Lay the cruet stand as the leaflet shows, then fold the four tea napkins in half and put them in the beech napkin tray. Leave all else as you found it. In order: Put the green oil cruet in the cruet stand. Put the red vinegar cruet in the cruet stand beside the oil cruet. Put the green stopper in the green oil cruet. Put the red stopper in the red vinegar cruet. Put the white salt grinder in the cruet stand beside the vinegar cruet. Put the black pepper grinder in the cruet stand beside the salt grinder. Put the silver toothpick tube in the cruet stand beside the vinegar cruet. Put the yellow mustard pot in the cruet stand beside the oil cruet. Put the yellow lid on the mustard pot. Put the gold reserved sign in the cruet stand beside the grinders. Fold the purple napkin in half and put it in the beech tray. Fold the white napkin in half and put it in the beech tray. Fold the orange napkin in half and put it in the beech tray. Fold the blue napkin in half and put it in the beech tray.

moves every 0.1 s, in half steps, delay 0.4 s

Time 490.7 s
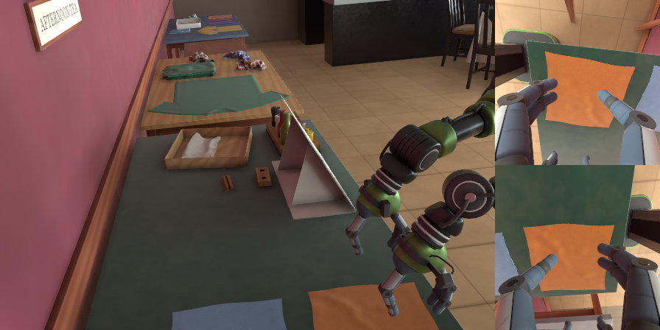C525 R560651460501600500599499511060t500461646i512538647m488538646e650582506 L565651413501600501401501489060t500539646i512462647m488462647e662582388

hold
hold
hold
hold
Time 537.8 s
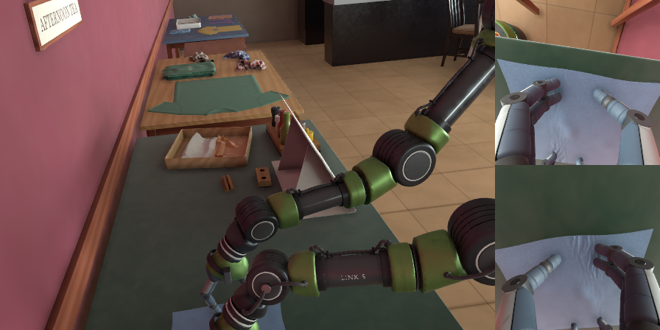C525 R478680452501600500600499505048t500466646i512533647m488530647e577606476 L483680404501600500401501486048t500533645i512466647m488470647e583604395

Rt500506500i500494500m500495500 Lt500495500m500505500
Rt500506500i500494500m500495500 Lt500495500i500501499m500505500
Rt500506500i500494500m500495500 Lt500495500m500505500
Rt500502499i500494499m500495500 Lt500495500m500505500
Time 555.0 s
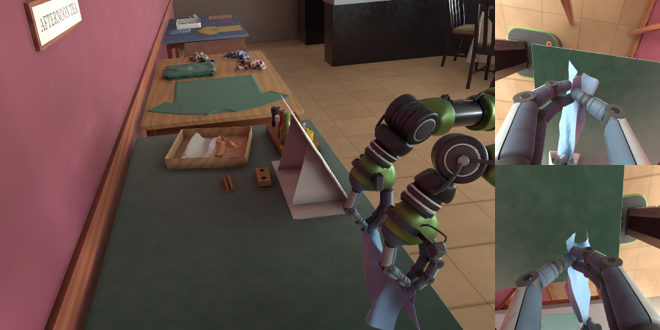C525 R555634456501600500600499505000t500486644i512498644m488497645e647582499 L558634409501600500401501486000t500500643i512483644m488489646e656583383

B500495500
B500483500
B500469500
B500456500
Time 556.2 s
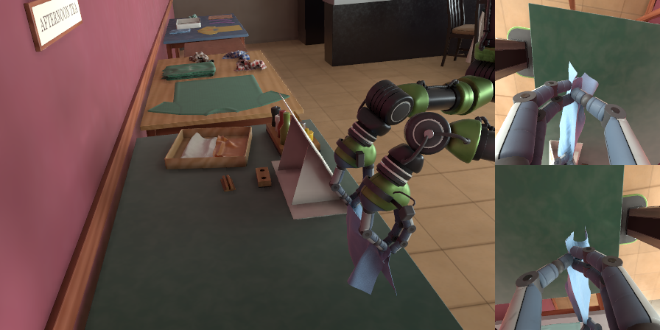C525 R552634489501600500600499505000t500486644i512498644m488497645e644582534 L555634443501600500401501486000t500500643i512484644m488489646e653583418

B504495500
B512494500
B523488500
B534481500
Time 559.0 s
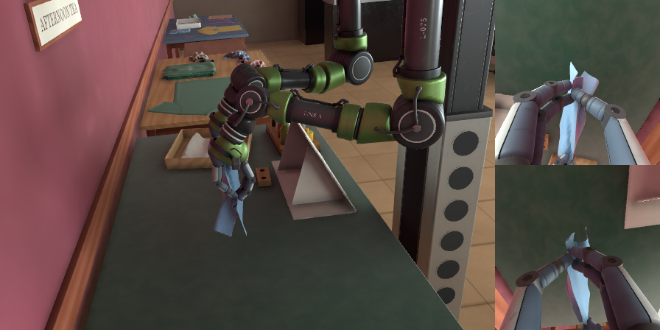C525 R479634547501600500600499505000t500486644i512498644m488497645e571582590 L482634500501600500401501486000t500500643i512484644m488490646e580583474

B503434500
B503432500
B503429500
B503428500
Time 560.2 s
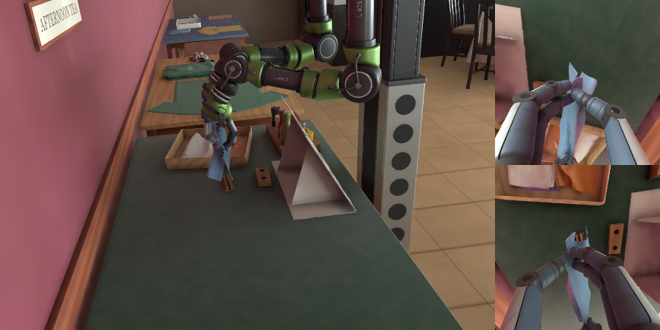C525 R468634625501600500600499506000t500486644i512498644m488497645e560582668 L471634578501600500401501486000t500500643i512484644m488490646e569583552

B502447500
B502453500
B502458500
B502464500
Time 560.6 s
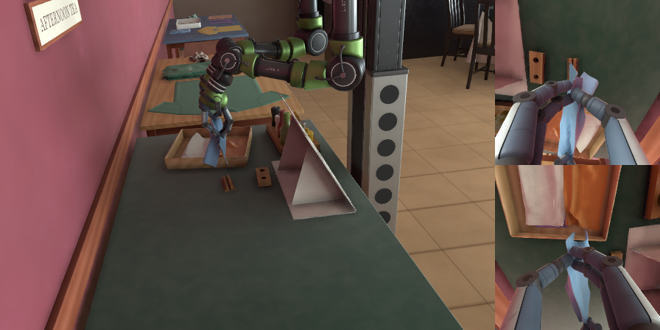C525 R464634652501600500600499506000t500486644i512498644m488497645e556582695 L467634605501600500401501486000t500500643i512484644m488490646e566583579

B501471500
B501478500
B501484500
B501491500
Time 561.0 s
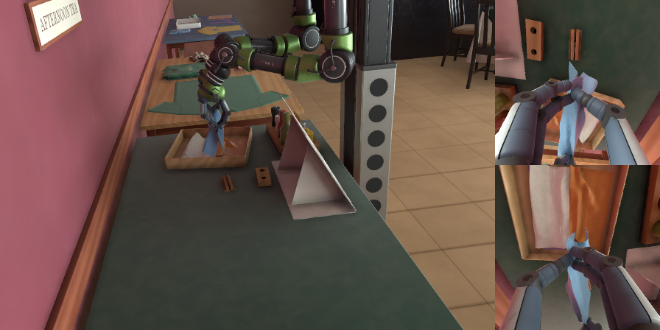C525 R461634674501600500600499506000t500486644i512498644m488497645e553582718 L465634627501600500401501486000t500500643i512484644m488490646e562583602

hold
hold
hold
hold
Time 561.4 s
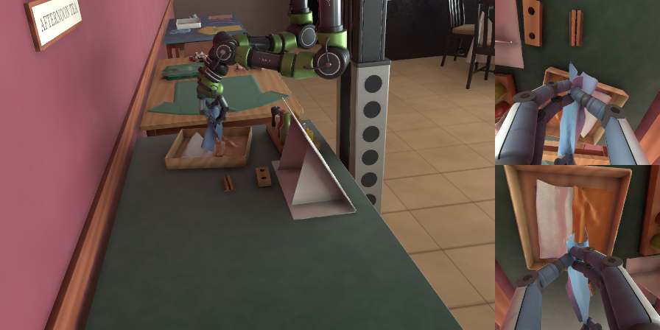C525 R460634682501600500600499506000t500486644i512498644m488497645e552582724 L463634635501600500401501486000t500500643i512484644m488490646e562583608

hold
hold
hold
hold
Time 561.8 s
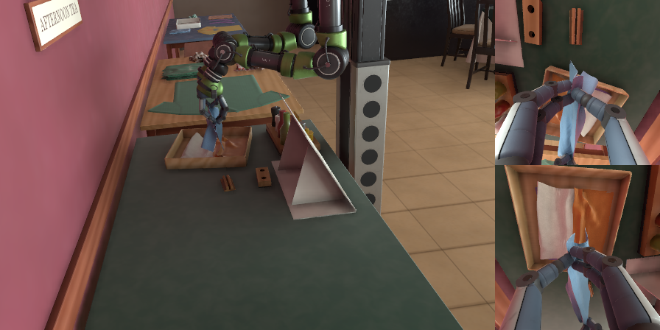C525 R460634682501600500600499506000t500486644i512498644m488497645e552582725 L463634635501600500401501485000t500500643i512484644m488490646e561583609

hold
R508498502500502500500 L505498504500502500500
R514498508 L510498509
R524498518500504500500 L516500515500504500500
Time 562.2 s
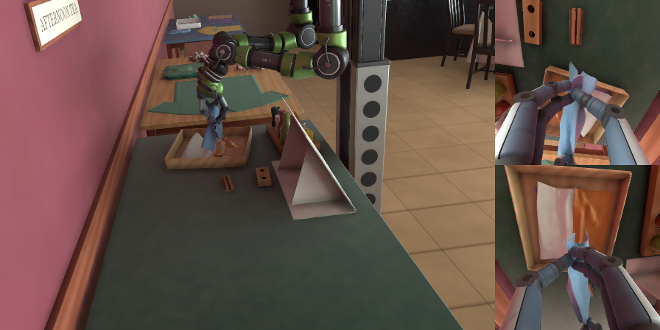C525 R460634682501600500600499506000t500486644i512498644m488497645e552582725 L463634635501600500401501486000t500500643i512484644m488490646e561583609

R531500524500506500500 L521500521500506500500
R534500527500508500500 L524500524500508500500
R538500528500510500500 L524498526500510500500
R538500528500510500500 L524500526500510500500
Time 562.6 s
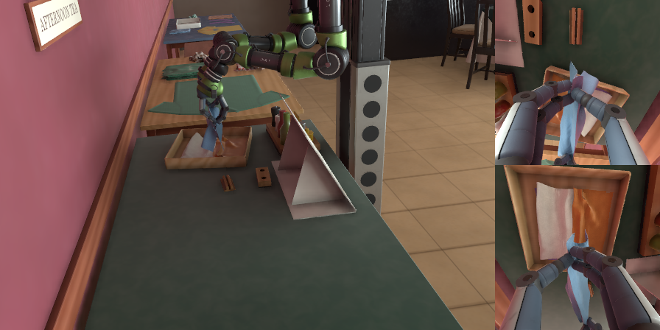C525 R461634682501600500600499505000t500486644i512498644m488497645e553582725 L464634636501600500401501486000t500499643i512484644m488490646e561583609

R538500528500510500500 L521500527500510500500
R536500527500510500500 L521500527500510500500
R536500527502510501500 L521500527500508500500
R537500530502510501500 L521502527500510500500
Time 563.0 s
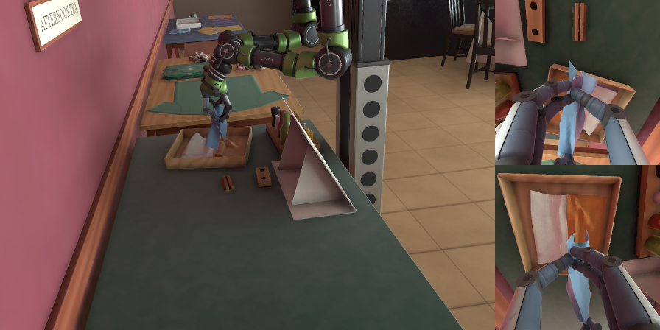C525 R466634687502600500600498501000t500486644i512498644m488497645e559581729 L467634640501600500400501491000t500500643i512484644m488490646e563582608

R537502530500510500500 L521502529500510500500
R539504530500510500500 L521504529502512501500
R539506530500512500500 L520504531502512501500
R541508531500512500500 L520508531500512500500
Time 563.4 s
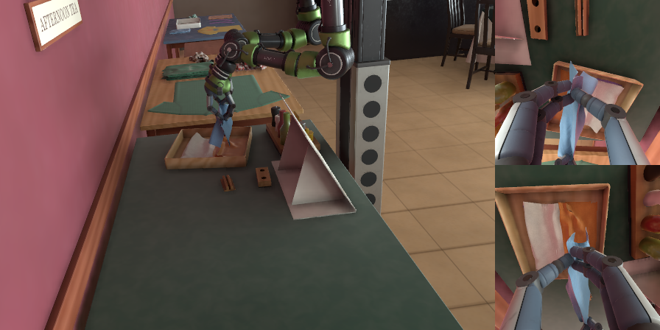C525 R471634691501600500600499495000t500486644i512498644m488497645e565580732 L470634644501600500400501496000t500500643i512484644m488490646e564582607

R539510530500512500500 L518510530500512500500
R538512528500512500500 L519512528500510500500
R532512526 L517512526500508500500
R527514522502506501500 L518516522500506500500
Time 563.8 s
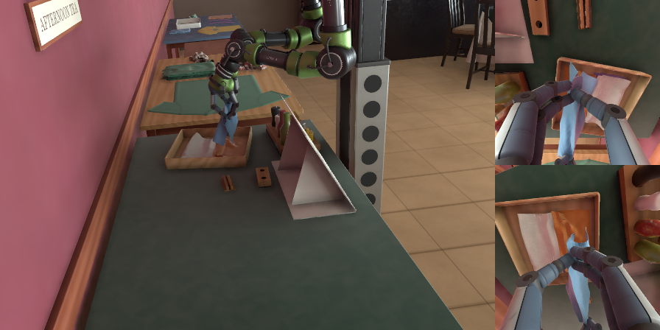C525 R477635695501600500600499490000t500486644i512498644m488497645e570579734 L473634648501600500400501501000t500500643i512484644m488490646e565582606

R523518521 L517518520
R520526518 L516526517
R516532515500502500500 L514532515
R511536512 L512536510
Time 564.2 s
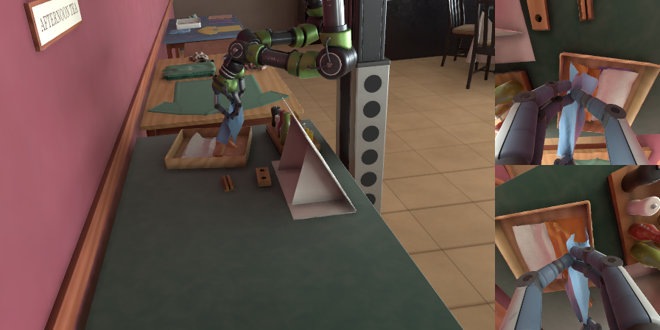C525 R483637700501600499599499484000t500486644i512498644m488497645e577576737 L476636654501600500400501507000t500499643i512484644m488489646e565582605

R508538509 L507536504
R503538505 L504538501
R501538502 L500538500
R498538499 L498538499
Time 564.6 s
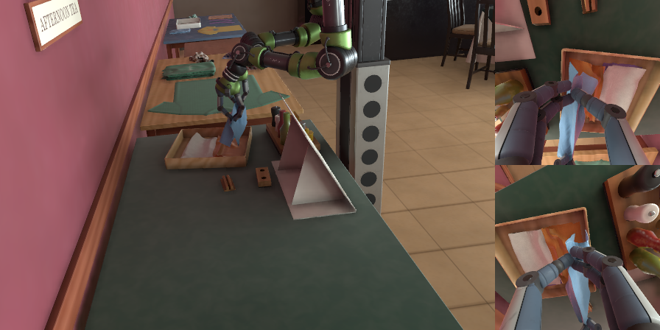C525 R485640703501600500598499482000t500486644i512498644m488497645e579575738 L478640656501600500400501509000t500499643i512484644m488489646e565582604

R498538499 L496538499
R494538500 L494536498
R489534501 L492536500
R489528503 L489530501
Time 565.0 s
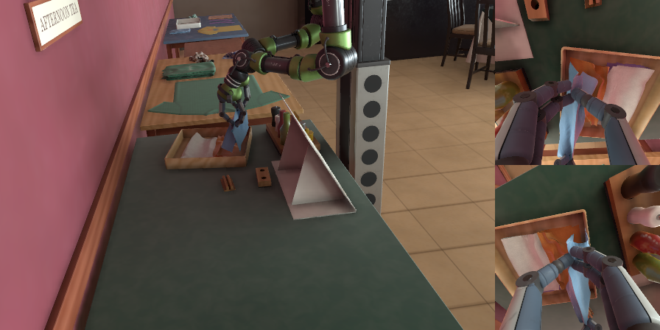C525 R486646704501600500598499482000t500486644i512498644m488497645e579575738 L479646657501600500400501509000t500500643i512484644m488489646e564582604

R489522501 L487522500
L492512500
hold
hold
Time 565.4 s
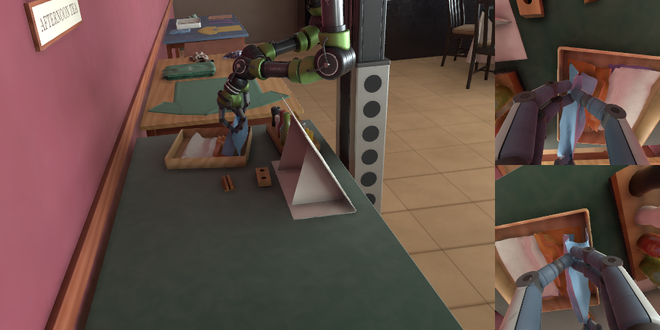C525 R485653704501600500598499482000t500486644i512498644m488497645e577576736 L477653657501600500400501509000t500500643i512484644m488489646e563582606

hold
R502500501
hold
hold
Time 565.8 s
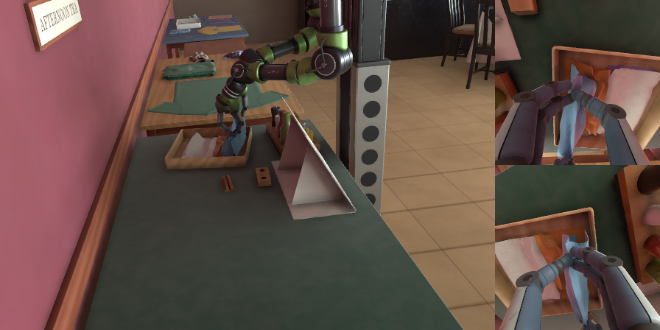C525 R484655704501600500598499482000t500486644i512498644m488497645e576576735 L476655657501600500400501509000t500499643i512484644m488489646e562583607

hold
hold
hold
R501492498 L501492496
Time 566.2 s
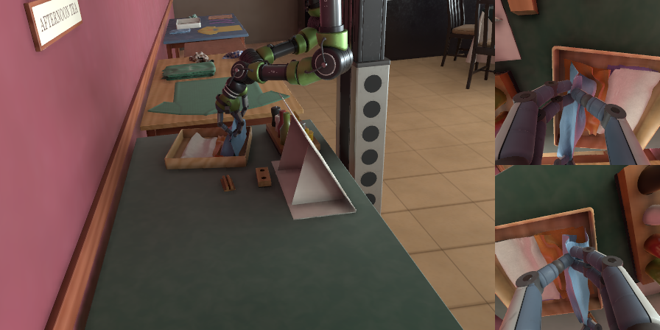C525 R484655704501600500598499482000t500486644i512498644m488497645e576576735 L476655657501600500400501509000t500499643i512484644m488489646e562583607

R501484498500498500500 L502484494
R502470499 L504472495
R506462500 L506464495
R511456499 L509458498501500498500
R511454499 L511454499
R515452498501500498500 L515452498
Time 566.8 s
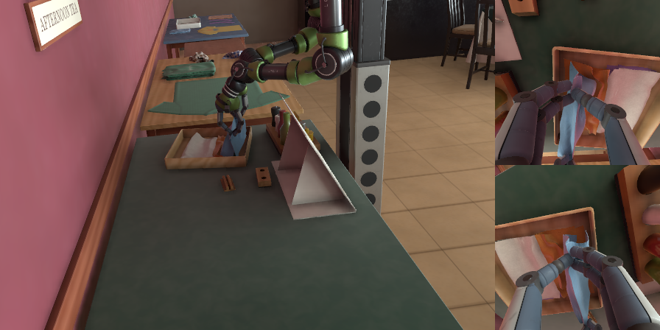C525 R483654704501600500598499483000t500486644i512498644m488497645e576576735 L476654657501600500400501509000t500500643i512484644m488489646e562583606

R519454499501500496500 L520452497501500496500
R525458499500500494500 L524456497499500496500
R528462498500500494500 L528462496500500494500
R530470496500500494500 L532472497500500494500
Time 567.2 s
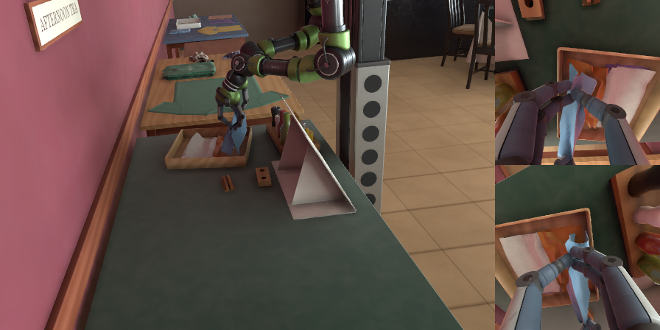C525 R485647704501600500599499483000t500486644i512498644m488497645e578576736 L477647657502600500400502509000t500500643i512484644m488489646e563582605

R534478498500500494500 L537480496500500494500
R540486497500500494500 L541488495500498494500
R543490496500498494500 L546492493498498491500
R545492497500498492500 L550494494498498491500
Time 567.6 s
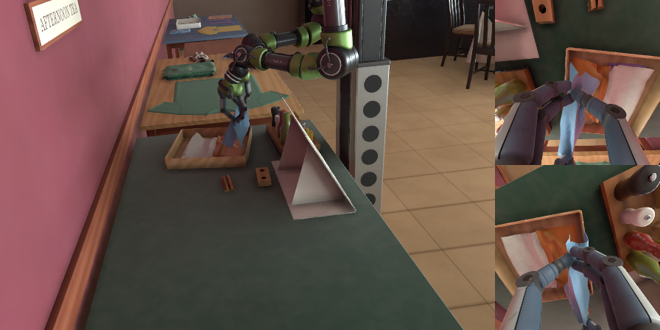C525 R488641703504600500598496483000t500486644i512498644m488497645e580574738 L481641656504600500400504509000t500500643i512484644m488489646e565582604

R545494495498496491500 L552494492498496491500
R545496495498496491500 L552498492500496492500
R545498495498496491500 L552502492500496492500
R545502497500496492500 L552510492500496492500
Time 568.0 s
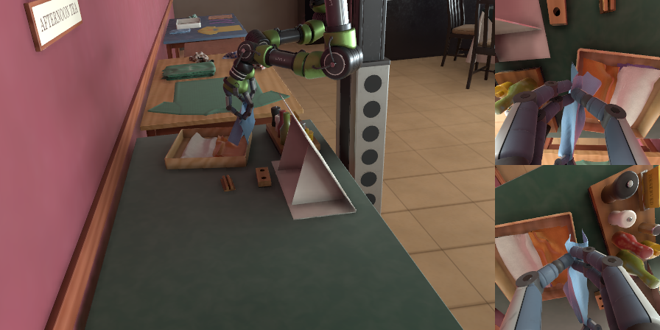C525 R494638703507600500598493484000t500486644i512498644m488497645e582573742 L487639656508600500401508508000t500500643i512484644m488489646e568582601

R543508496500496492500 L552518492498496491500
R541514495500496492500 L547526495498496491500
R535518496500496492500 L541532495498496491500
R528522496500496494500 L533538495500496494500
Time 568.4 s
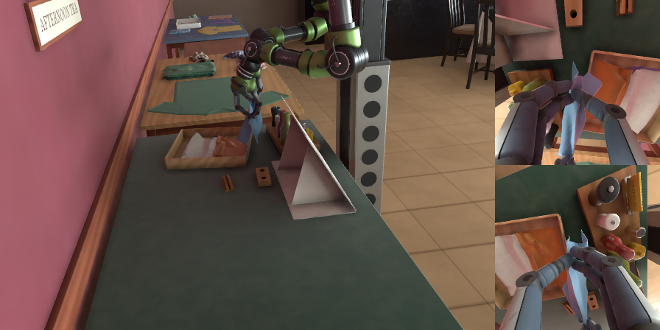C525 R501638702512599499598488486000t500486644i512498644m488497645e584571746 L495638655512599500401512506000t500500643i512484644m488489646e571581598

R521528498500498494500 L526542495500496494500
R513528498499498496500 L518542497
R509526498 L511536499
R504518499 L507524498
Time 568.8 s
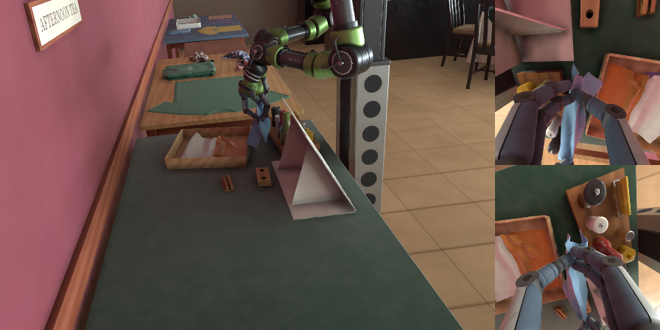C525 R508640701516599500598484488000t500486644i512498644m488497645e584569751 L503643654517599500401517503000t500500643i512484644m488489646e573580594

L502514499
hold
hold
hold
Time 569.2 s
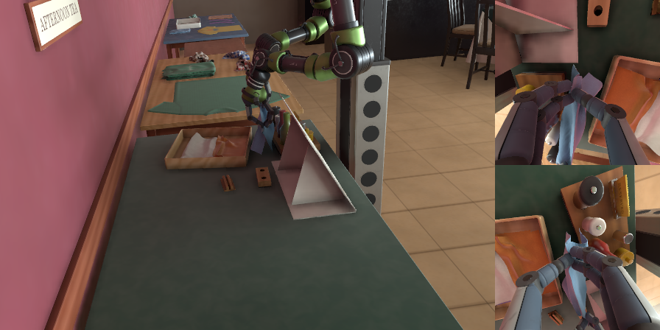C525 R510644701518598500598482490000t500486644i512498644m488497645e583569751 L506649654519598500402519502000t500500643i512484644m488489646e573579593

hold
hold
hold
hold
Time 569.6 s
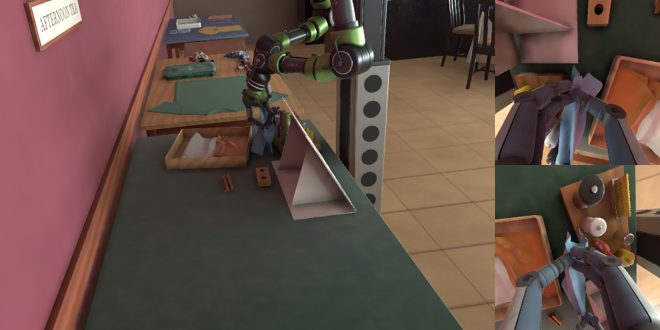C525 R510645701518598500598482490000t500486644i512498644m488497645e583569751 L506649654518598500402518502000t500500643i512484644m488489646e573579593

hold
hold
hold
hold
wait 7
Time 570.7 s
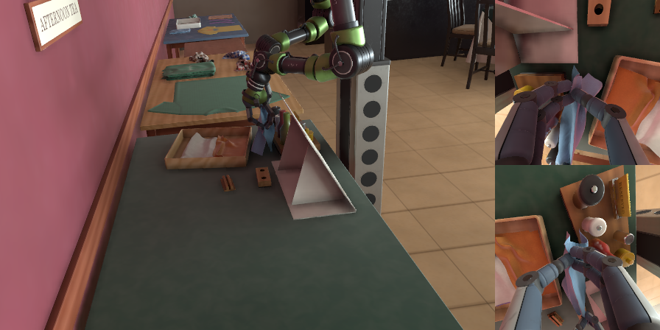C525 R510645701518598500598482490000t500486644i512498644m488497645e583569751 L506649654518598500402518502000t500500643i512484644m488489646e573579593

hold
hold
hold
hold
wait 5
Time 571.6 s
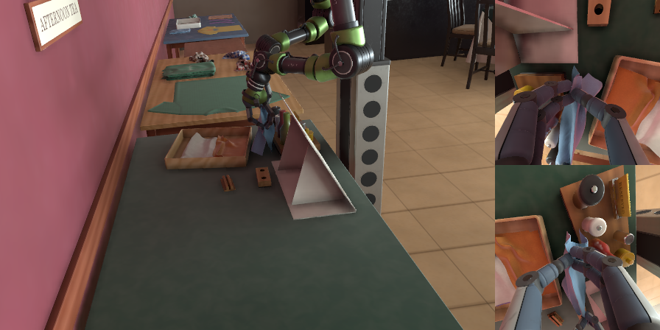C525 R510645701518598500598482490000t500486644i512498644m488497645e583569751 L506649654518598500402518502000t500500643i512484644m488489646e573579593

hold
hold
hold
hold
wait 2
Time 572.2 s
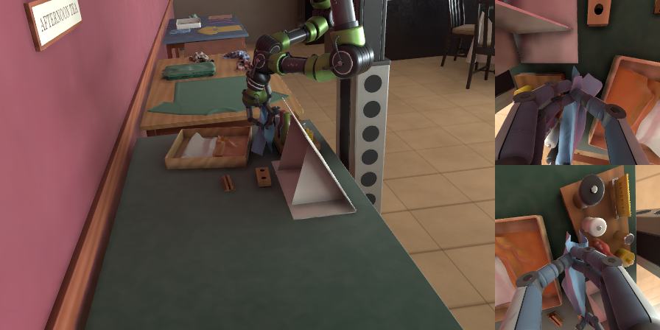C525 R510645701518598500598482490000t500486644i512498644m488497645e583569751 L506649654518598500402518502000t500500643i512484644m488489646e573579593

hold
hold
hold
hold
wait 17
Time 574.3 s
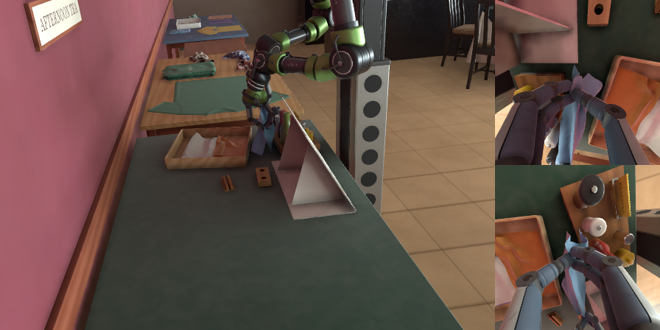C525 R510645701518598500598482490000t500486644i512498644m488497645e583569751 L506649654518598500402518502000t500500643i512484644m488489646e573579593

hold
hold
hold
R498506499 L501508498500498500500
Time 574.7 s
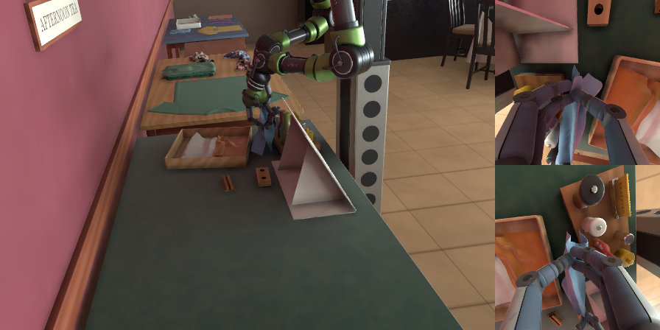C525 R510645701518598500598482490000t500486644i512498644m488497645e583569751 L506649654518598500402518502000t500500643i512484644m488489646e573579593

R498514499 L500516500
R494520498 L496524499499498502500
R492524500499500502500 L494528500
R487522500 L487526500501500504500
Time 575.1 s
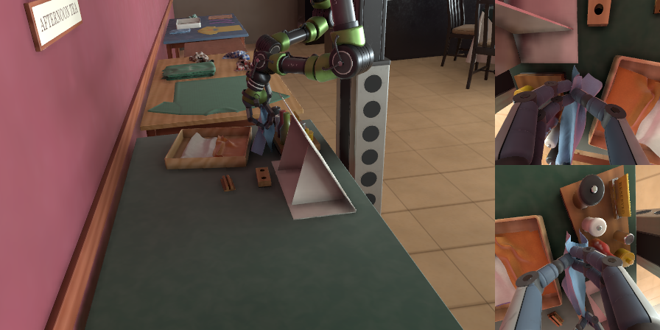C525 R510645701518598500598482490000t500486644i512498644m488497645e583569751 L506649654518598500402518502000t500500643i512484644m488489646e573579593

R485520502501502504500 L483522501501502504500
R479516502500502506500 L475516501500502506500
R474512503500504506500 L470512502500502506500
R470510504500504506500 L466510502500502506500
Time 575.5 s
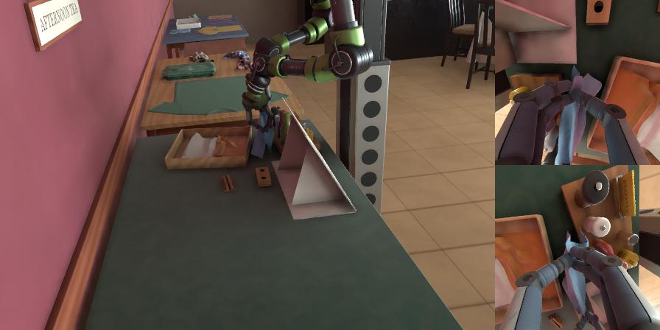C525 R509648701518598500598482490000t500486644i512498644m488497645e583570751 L505653654518598500402518501000t500500643i512484644m488489646e573580594

R470508504 L464510502501504504500
R470508504501504504500 L464508502
R472508504 L463506504499504502500
R472506504 L466506502
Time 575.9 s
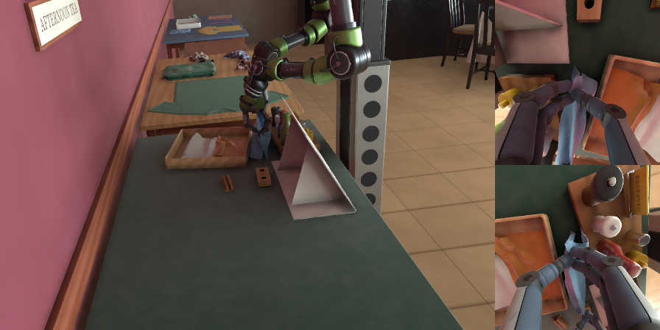C525 R506650701515599499598485489000t500486644i512498644m488497645e582571748 L501655654515599500401515502000t500500643i512484644m488489646e572580595

R472506504499504502500 L466506502499504504500
R472504504 L466506502
R472504504501504502500 L466506502
R470504504 L466506502501502502500
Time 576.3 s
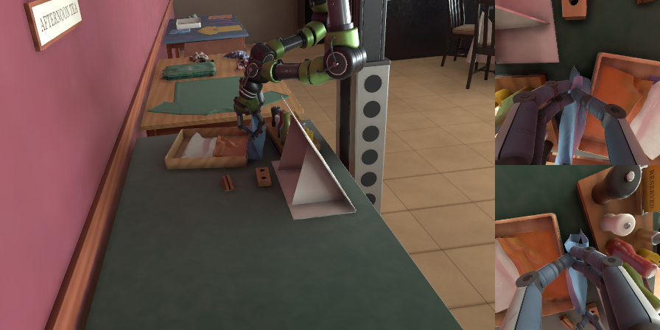C525 R501652702514599499598487487000t500486644i512498644m488497645e581572744 L495657655514599500401514504000t500500643i512484644m488489646e570581599

R470506504501504502500 L466504502501502502500
R470506504 L466506502501504502500
R470504502 L466504502
R470504502499502502500 L468506503499502502500
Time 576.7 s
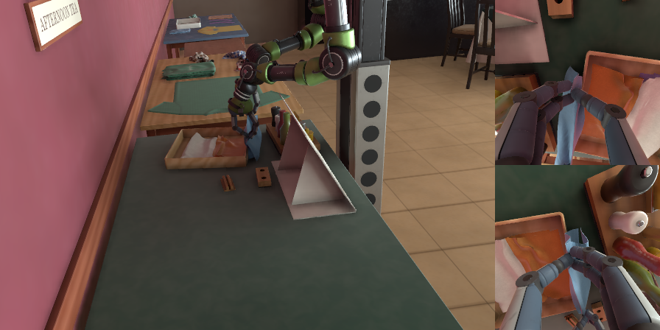C525 R495653702513599499598487485000t500486644i512498644m488497645e579574740 L489658656512599500401512506000t500500643i512484644m488489646e566582603

R472504502501502504500 L468504501499502502500
R476504503 L472504502
R480502503 L479502500499502502500
L487502500
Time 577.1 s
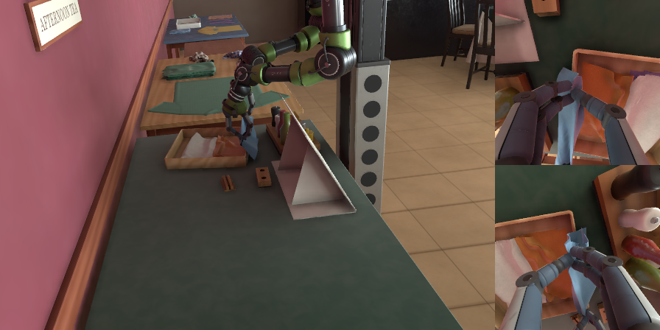C525 R491654703512599499598488484000t500486644i512498644m488497645e577576736 L483659656511599500401511508000t500500643i512484644m488489646e563582606

hold
hold
hold
hold
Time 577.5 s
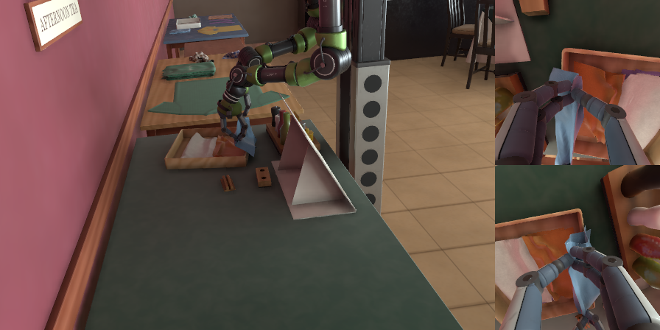C525 R487654703510599499598490483000t500486644i512498644m488497645e575577735 L479659656511599500401511508000t500500643i512484644m488489646e561583608

hold
hold
hold
hold
hold
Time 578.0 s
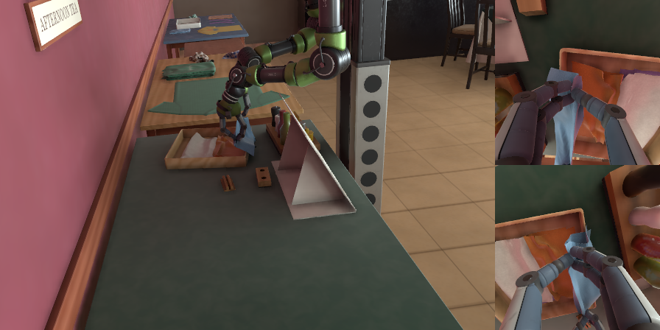C525 R487654703510599499598490483000t500486644i512498644m488497645e575577734 L479660656510599500401510508000t500500643i512484644m488489646e560583608

hold
hold
hold
hold
hold
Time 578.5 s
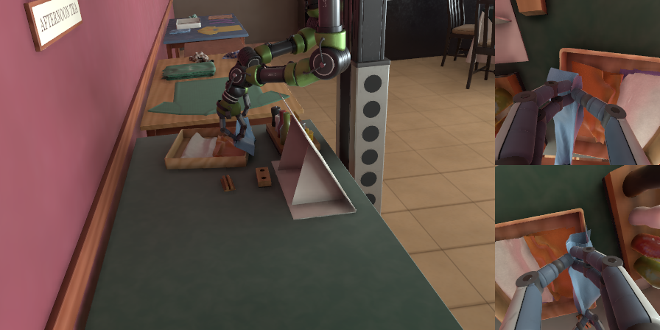C525 R487654703510599499598490483000t500486644i512498644m488497645e575577734 L479660656510599500401510508000t500500643i512484644m488489646e560583608

hold
hold
hold
hold
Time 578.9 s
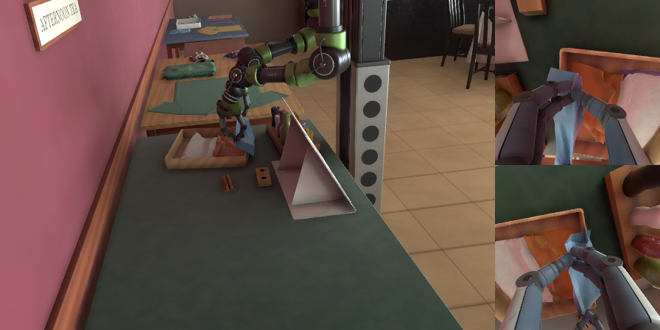C525 R487654703510599499598490483000t500486644i512498644m488497645e575577734 L479660656510599500401510508000t500500643i512484644m488489646e560583608

hold
hold
hold
hold
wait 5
